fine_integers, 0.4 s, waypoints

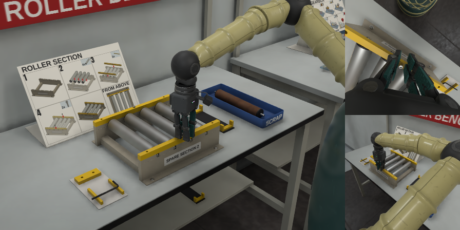R 617 51 116, 0 0 -100, -9 100 0, 18. Camera -59 959 783, 55 -69 -47, -78 -62 -1
61741,5105,11607,1462,-31376,47,1845

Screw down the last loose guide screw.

61818,4725,11588,6159,-30812,16,1850
